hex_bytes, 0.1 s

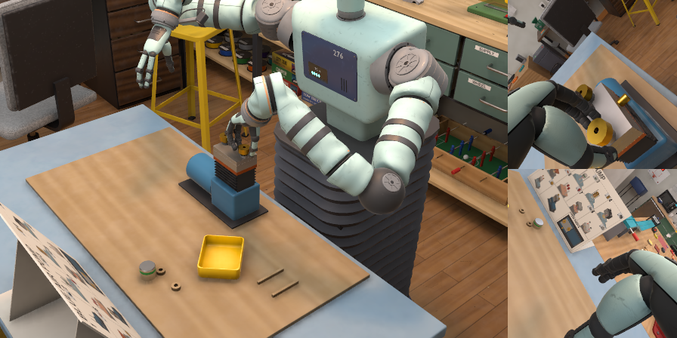R -219 665 1389, 0 100 0, -52 0 -85, 81, tips 13 -10 103, 18 89 104, 3 90 105. L -16 764 1229, 0 100 -1, 66 -1 -76, 33, tips 13 -17 105, 18 -63 106, 3 -62 105. Base. Camera 1767, 0 55 83, 100 -1 0

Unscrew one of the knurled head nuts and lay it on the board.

8008008008008008000008008008008008008008008008008047F77FE809800ACCB75800800800800812801800800800800800800
